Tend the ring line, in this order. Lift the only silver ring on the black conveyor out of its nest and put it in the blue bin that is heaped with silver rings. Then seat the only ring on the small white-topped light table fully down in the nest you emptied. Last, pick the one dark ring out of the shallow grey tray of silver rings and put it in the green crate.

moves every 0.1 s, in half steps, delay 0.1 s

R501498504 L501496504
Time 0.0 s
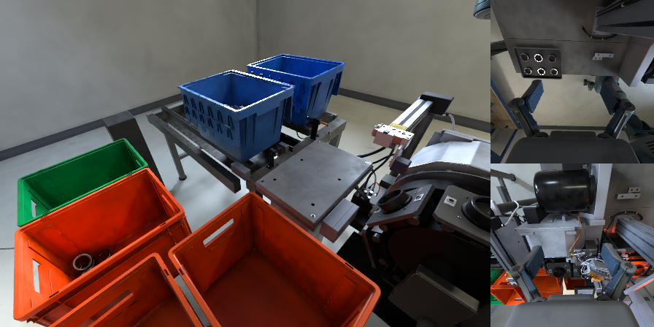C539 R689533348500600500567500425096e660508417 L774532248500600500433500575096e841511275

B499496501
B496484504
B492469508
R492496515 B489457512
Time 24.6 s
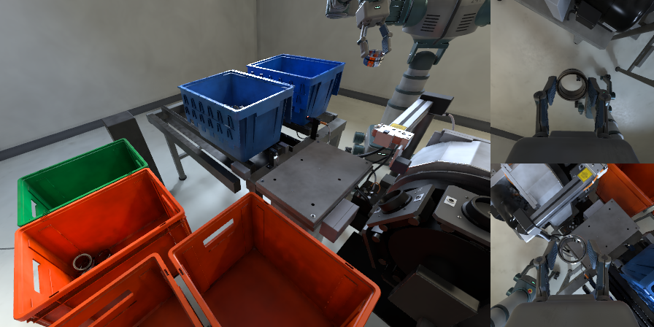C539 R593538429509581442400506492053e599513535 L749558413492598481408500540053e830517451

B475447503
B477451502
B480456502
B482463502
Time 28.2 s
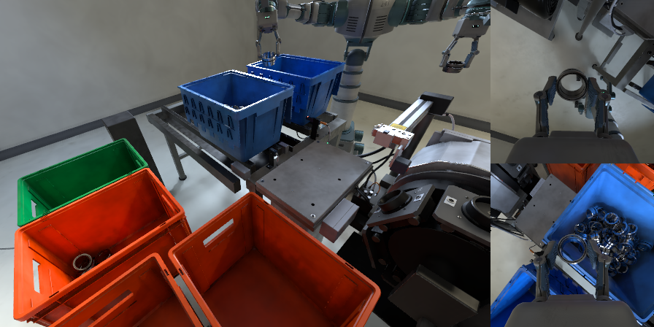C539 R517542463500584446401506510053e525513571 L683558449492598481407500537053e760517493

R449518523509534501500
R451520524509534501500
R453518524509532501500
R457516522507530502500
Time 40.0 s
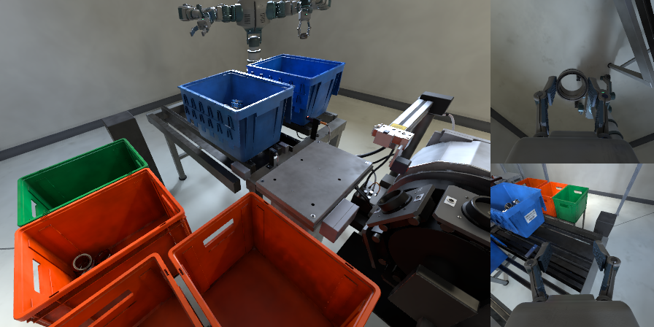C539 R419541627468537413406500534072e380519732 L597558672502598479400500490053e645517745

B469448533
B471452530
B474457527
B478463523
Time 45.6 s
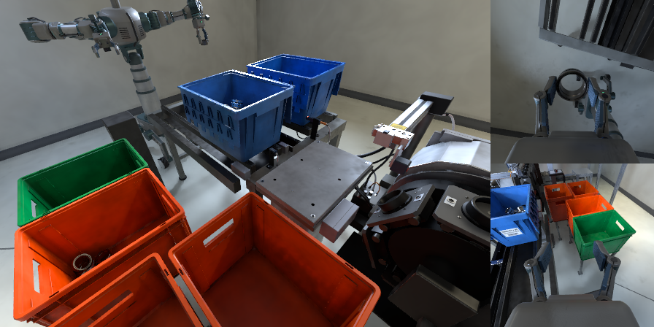C539 R332541512545537419412500452072e230519555 L415558676517598488442500419053e395517763

B487428516
B487430516
B486431516
B487433515
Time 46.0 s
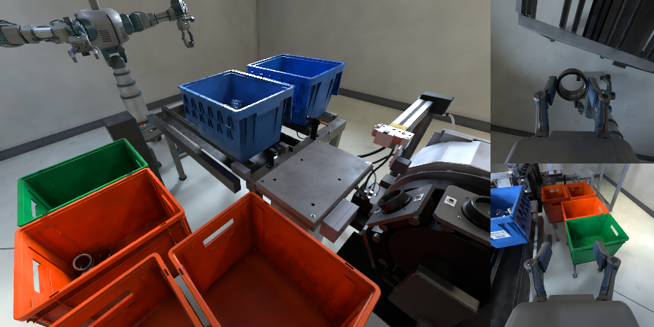C539 R318541493549537421415500447072e214519530 L392558661518598489446500416053e368517747

B488435515
B488438515
B488440514
B489444513
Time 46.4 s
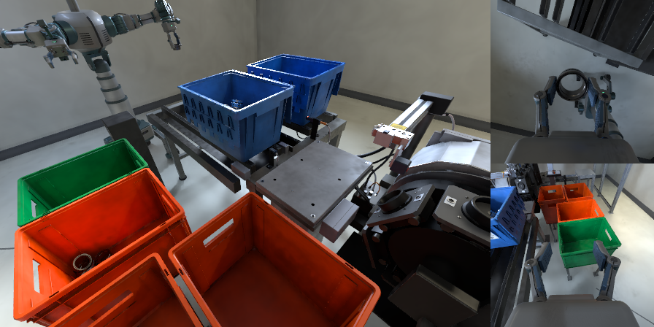C539 R306542476552537423418500443072e200519508 L372558647518598490450500413053e344517731

B489447512
B490450511
B491454511
B492459510
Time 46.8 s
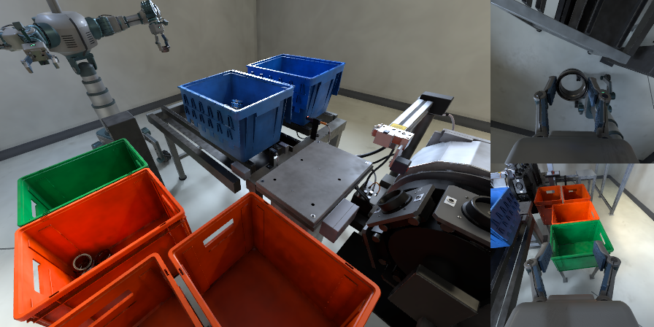C539 R297541461555537425420500440072e189519488 L357558634519598490453500412053e324517717

B492463509
B493467508
B494471506
B495476505
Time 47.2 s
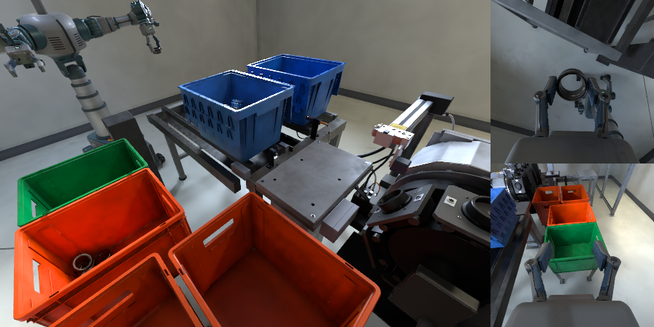C539 R291541451557537427421500438072e182519475 L346558626519598491456500410053e311517707

B496481504
B498487503
B499492502
hold
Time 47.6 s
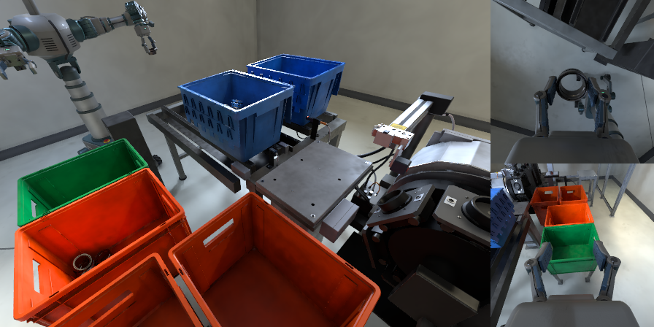C539 R288542445558537428422500437072e179519467 L341558621519598491457500410053e304517702

hold
hold
hold
hold
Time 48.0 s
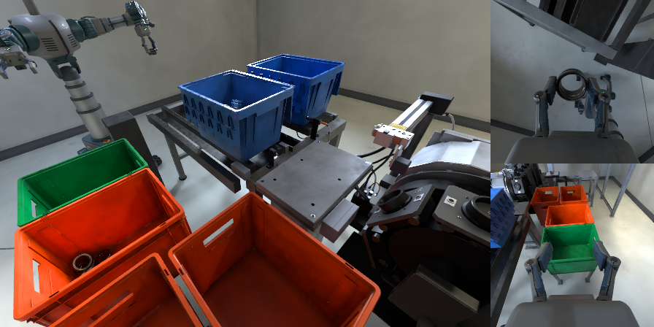C539 R288541446558537428422500437072e179519467 L341558622519598491457500410053e304517701

hold
B500499501
R499496503 B499494503
B498487506
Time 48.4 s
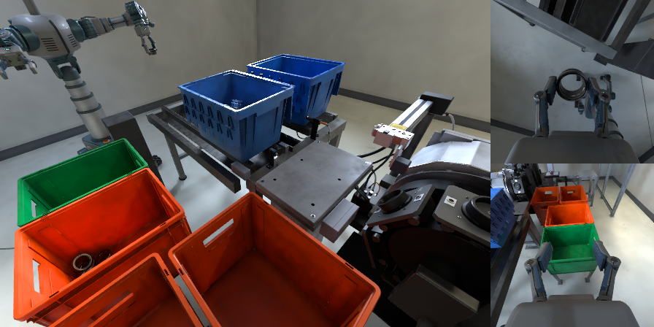C539 R288541446558537428422500437072e178519466 L341558621519598491457500410053e304517701

B497478510
B497471514
B496464518
B495458521
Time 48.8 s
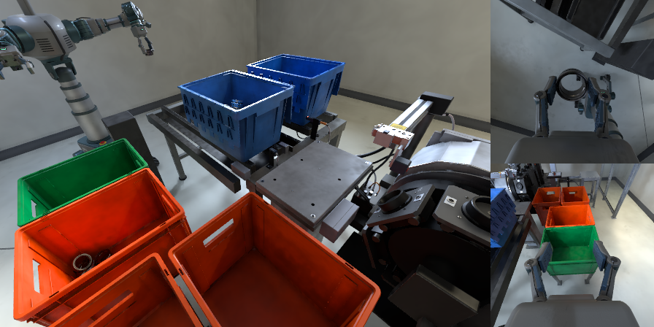C539 R289541441561537430424499435072e177519459 L335558618519598491460500408053e296517696

B494452523
B494447526
B494442528
B494438530
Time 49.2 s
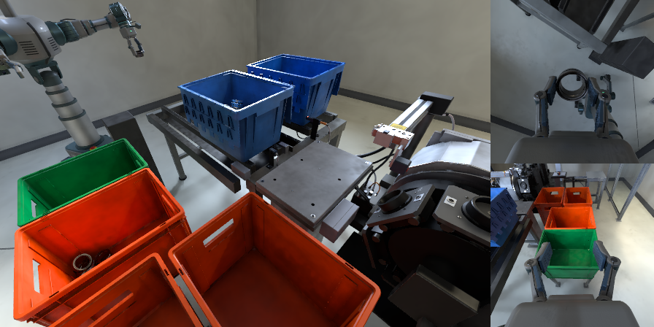C539 R289541429566537434429500429072e177519440 L322558609520598493467500406053e279517685

B493435532
L497496499 B493433533
B493431534
B493430534
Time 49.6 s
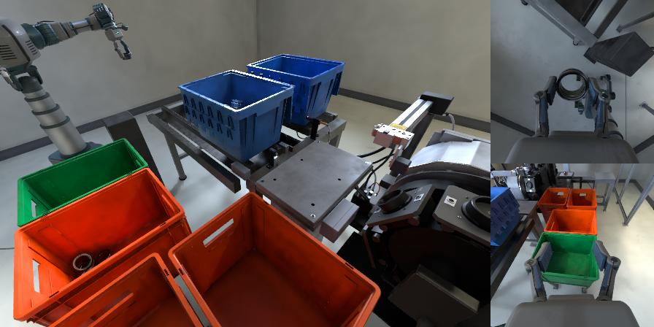C539 R291541416571537440436500423072e179519414 L309558598520598495475500403053e257517668

B493430534
B493431533
B493432532
B493435531
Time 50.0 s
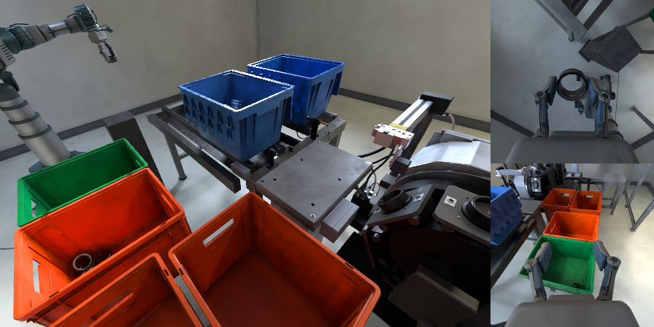C539 R295541400577537448444500417072e184519387 L294558583521598497485500401053e234517648

B493439530
B494443528
B495448526
B495454523
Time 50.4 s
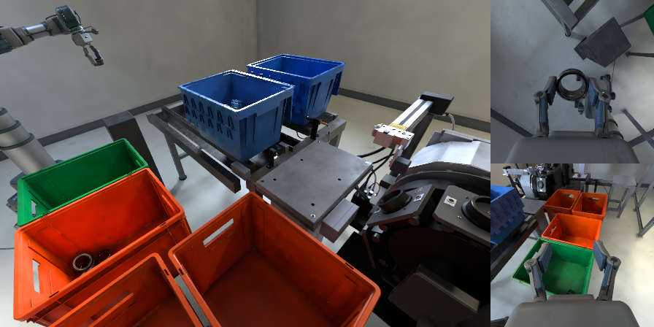C539 R300541384582537456453500412072e191519363 L280558567521598499496500400053e216517628

B495460519
B496466516
B497473513
B498480510
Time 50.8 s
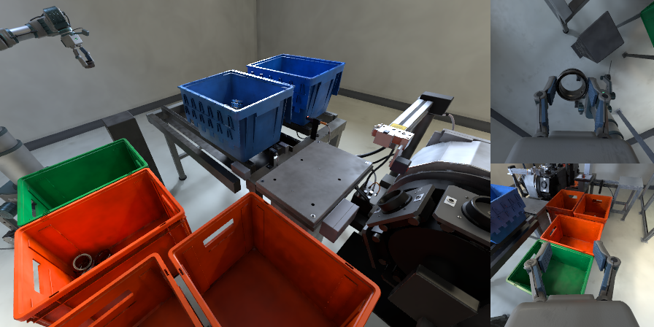C539 R304541376584537461458500409072e196519348 L273558557521598501501500400053e205517614

B498488506
B499495503
B500496502
B500490505
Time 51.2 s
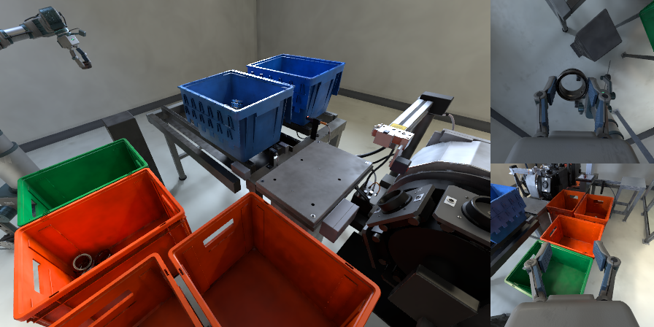C539 R305541375585537463460500408072e199518343 L272558555521598501503500400053e201518609

B499482509
B499474513
B499467517
B499461520
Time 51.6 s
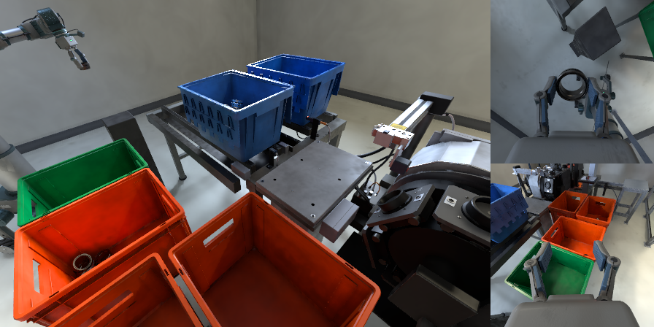C539 R308540373586537465463499407072e202519337 L269559552521598501506499400053e198517603

B499456523
B500451526
B500447529
B499442531
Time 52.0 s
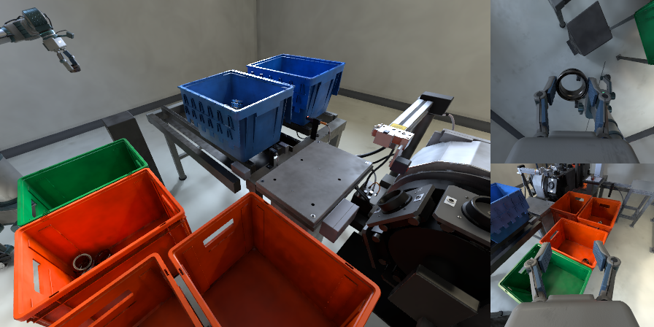C539 R316541363588537472469500405072e211519321 L264558539521598503513500401053e191517586

B499437533
B500434535
B500432536
B499430536
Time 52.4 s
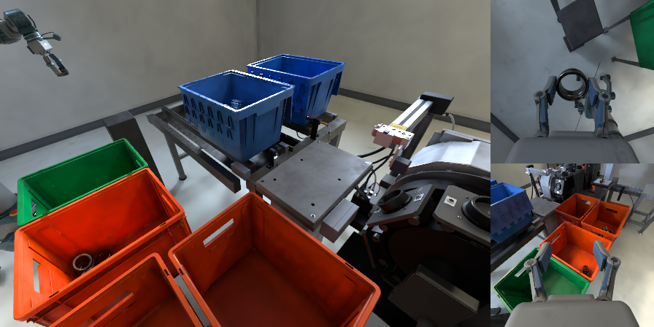C539 R328541353591537481480500402072e228519302 L258558523521598505524500403053e180517563

B499429537
B500429537
B500429537
B500431536
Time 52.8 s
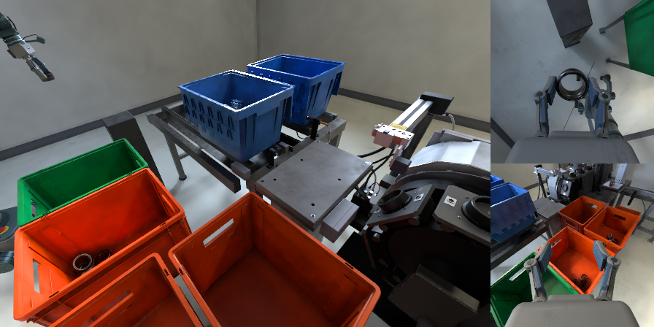C539 R342541343592537491491500400072e249519281 L253558503520598507535500406053e171517535

B499434535
B499437533
B499440532
B500444529
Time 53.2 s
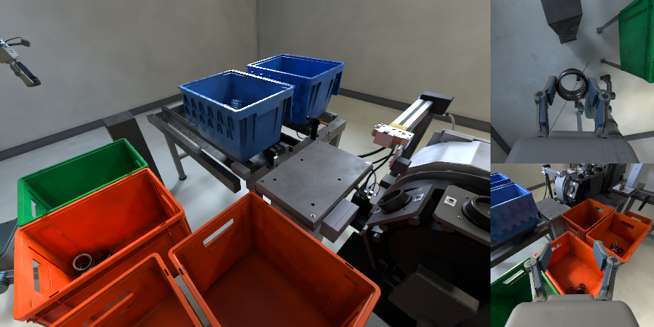C539 R357541335593537501501500400072e270519264 L251558485519598510544500410053e166517508

B500449526
B499455524
B499461521
B499468517
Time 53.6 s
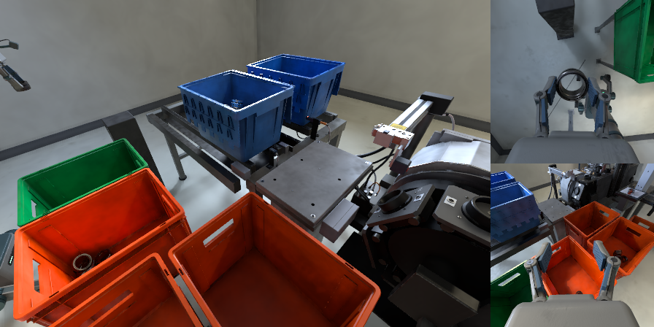C539 R368542330592537509509500400072e289519252 L251558471518598511551500414053e164517486

B499474514
B500481510
B500488506
hold
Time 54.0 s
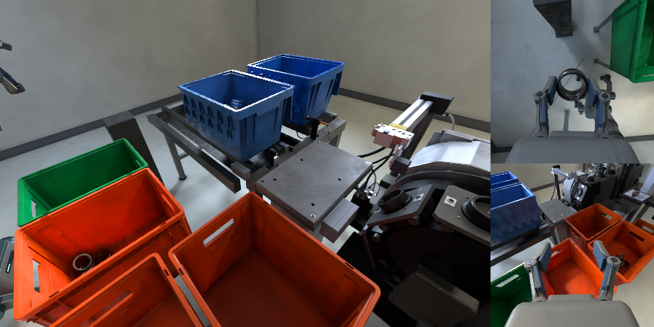C539 R374541329592537512513500401072e299518247 L251558465517598512555500416053e163517475

B499496502
B498491505
B496483510
B494476514
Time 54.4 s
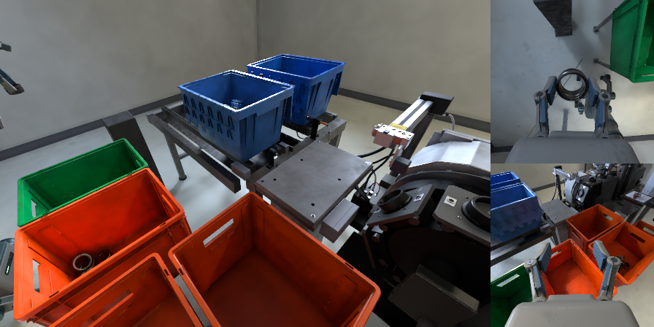C539 R374541330592537513515499401072e301519245 L250559465518598511556499417053e163517472

B492469517
B490463520
B489457524
B489453527
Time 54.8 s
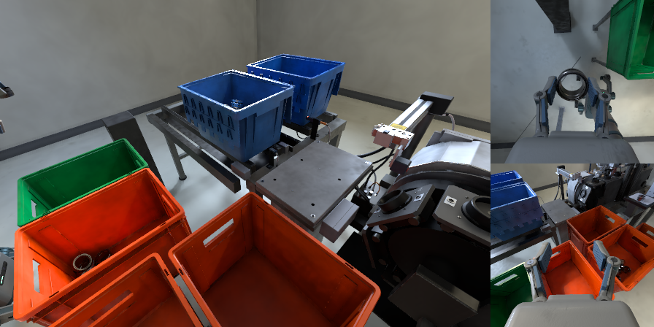C539 R379541325591537518520500402072e309519237 L248558453517598513560500420053e161517458

B488448530
B486444533
B485440535
B485437536
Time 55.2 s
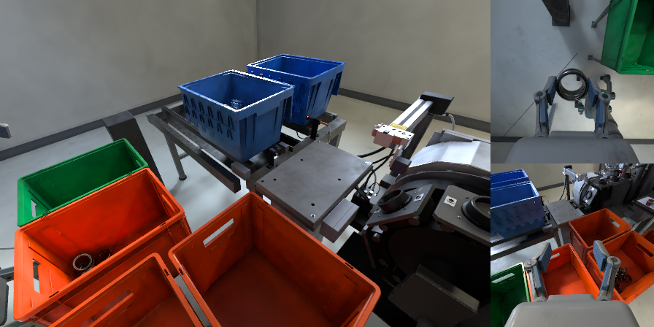C539 R388541321589537527529500404072e326519227 L245558435515598514568500426053e158517433

B485434537
B484432538
B484430540
B484430540
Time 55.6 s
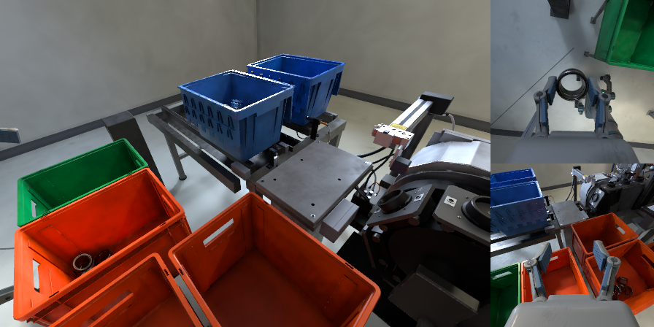C539 R399541316585537537540500408072e348519216 L244558413514598516576500435053e158517402

B484431539
B484433538
B485434538
B486437536
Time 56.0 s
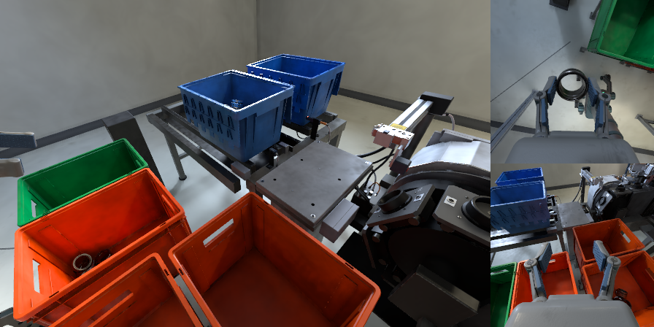C539 R410541313581537546550500413072e372519208 L245558393512598517582500443053e161517368

B486440534
B486444532
B487448530
B489453527
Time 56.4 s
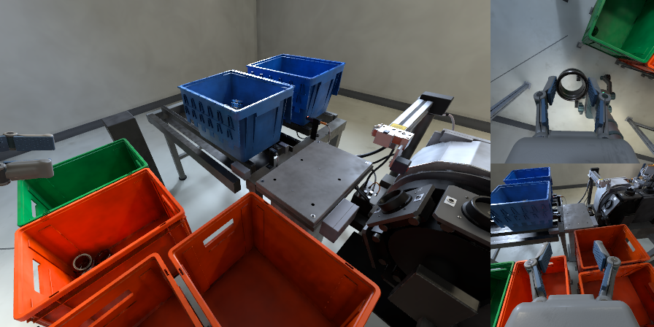C539 R422541311575537555559500420072e394519203 L249558371510598519588500453053e167517340

B490458523
B491465520
B493471517
B495477513
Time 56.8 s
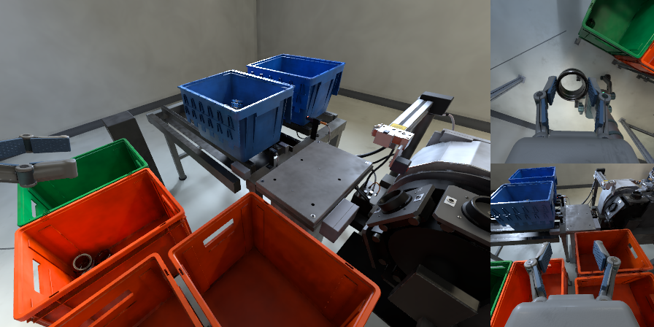C539 R430542310571537560565500424072e410519201 L253558358508598519591500459053e173517320

B496484509
B497491505
B498496503
B496494504
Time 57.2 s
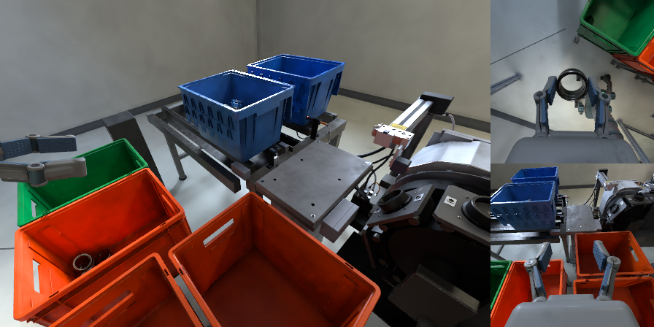C539 R432542310569537562567500426072e417518200 L254558354508598519592500462053e176518312

B492487509
B487478514
B482469519
B477462524
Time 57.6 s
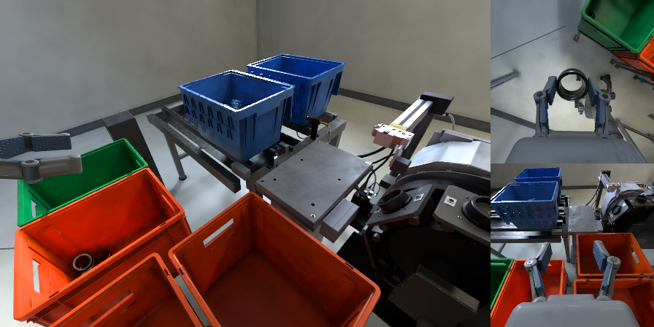C539 R431541310567537564569499428072e420519198 L252559348508598519594499465053e177517305

B474456528
B471452532
B469448535
B467445536
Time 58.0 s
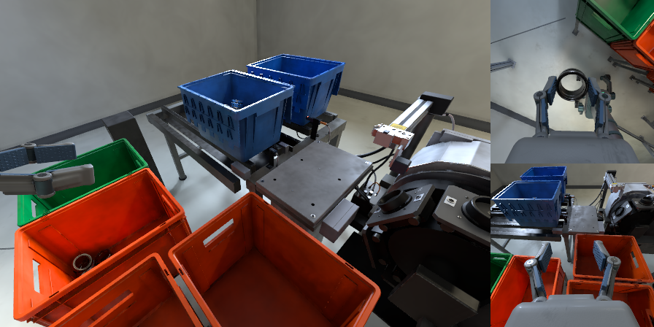C539 R438541304561537570575500434072e434519192 L256558326505598520596500473053e184517279

B466443538
B466443538
B466443538
B466444537
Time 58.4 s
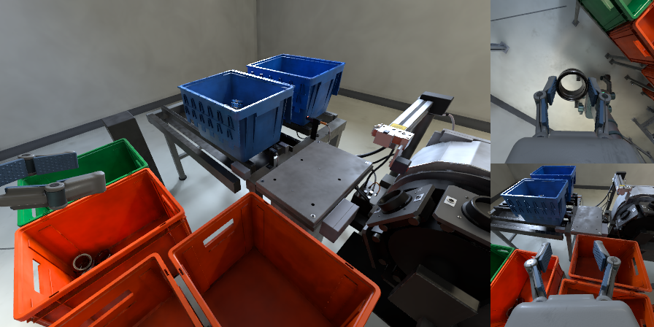C539 R443541299553537577582500443072e453519189 L260558300503598521599500485053e193517245

B468446535
B471451532
B474456529
B477462525
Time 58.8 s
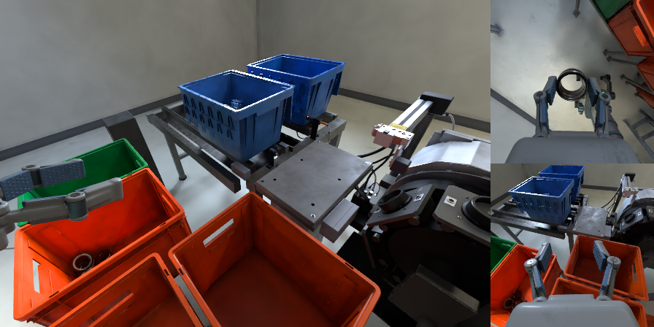C539 R449541296545537581587500451072e471519187 L266558279501598521600500494053e206517214

B481469520
B485477515
B490484510
B496492505
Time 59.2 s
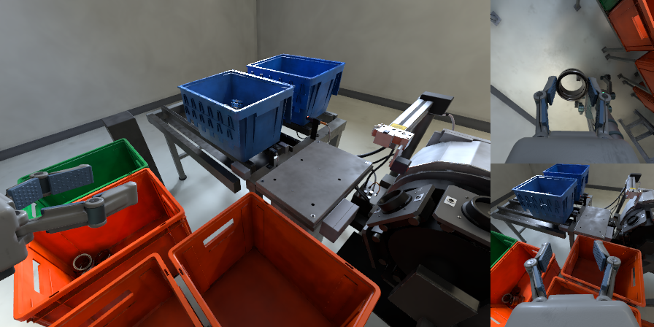C539 R453542293539537584591500458072e481519186 L273558264499598521600500501053e216517196

hold
hold
hold
hold
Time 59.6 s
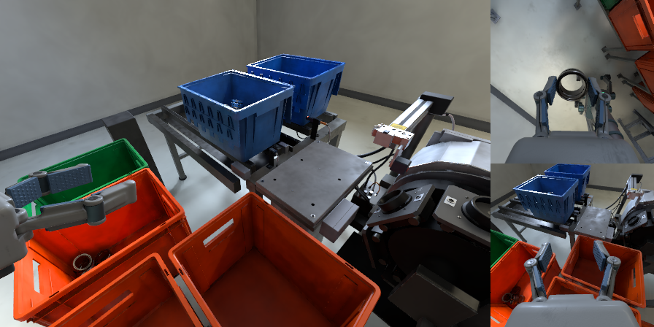C539 R452541294539537584591500458072e483518187 L272559264500598521600500501053e217518194

hold
hold
hold
hold
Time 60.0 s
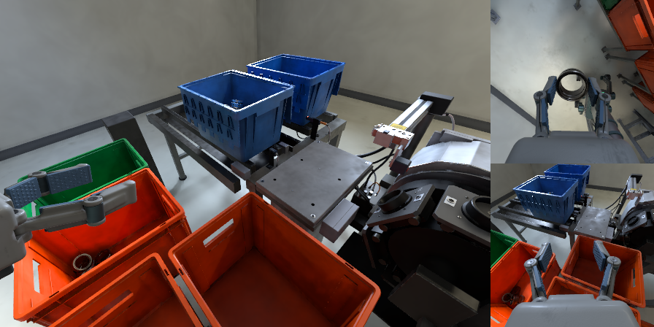C539 R453541294539537584591500458072e483519186 L272558264500598521600500501053e218517195

hold
R499498498 L499498498
R499512498e501538508 L499510498e504534511
R499530498e501576510 L499528498e506568517
R500546500498500501500e501594510 L500544500498500501500e504588518
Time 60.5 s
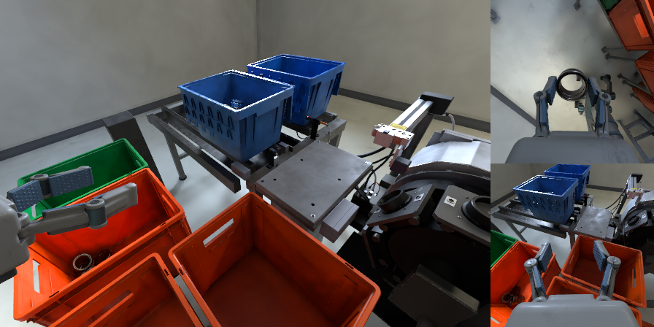C539 R453542294539537584591500458072e483522187 L272559263500598521600500501053e218520195

R501550502e499588511 L500550500e506584517
R499550498e499582511 L501550496e503580516
R499540498e499576511 L499540498e502572514
R499538498e497576511 L499538498e505572515
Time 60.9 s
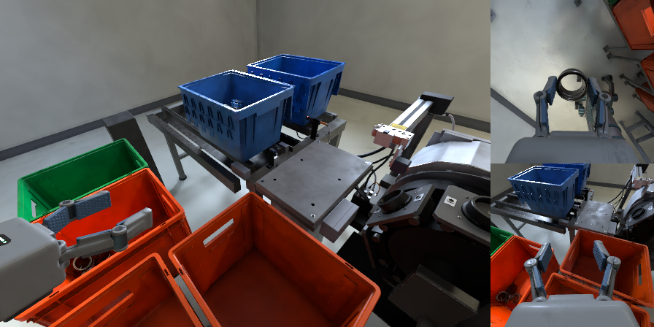C539 R453555294539538584591500458072e484541188 L272572264500598520600500501053e218538198

R499538498e497574511 L499538498e505570515
R499532496e495576512 L499534498e506570517
R501522496e496576514 L499524496e508568518
R499508496502500499500e494562513 L499508496502500499500e508554518
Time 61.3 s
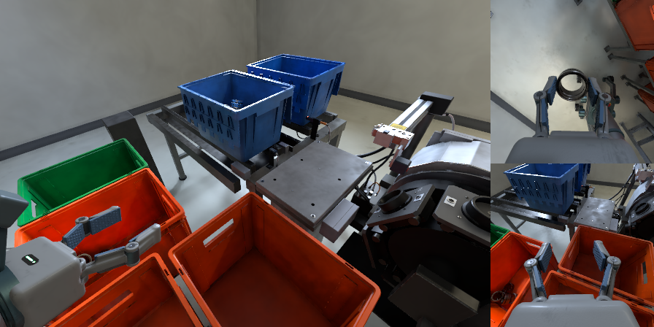C539 R453564294539538584591500458072e484557189 L272581264500598520600500501053e218554200

R501496496e493534511 L501496497e508528512
R501492496
hold
hold
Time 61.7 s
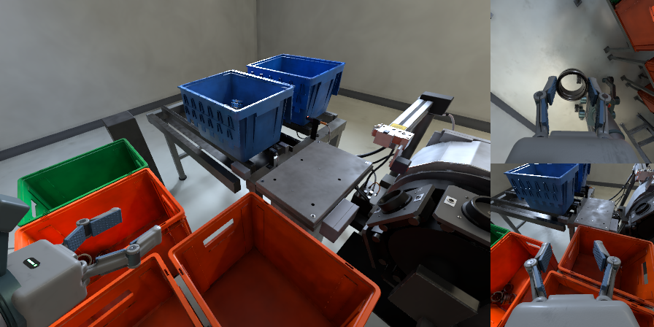C539 R453564294539537584591500458072e483565190 L272581263500598521600500501053e219561202

R501500497
R515498482500502500500
R531496465
R544496448500504500500
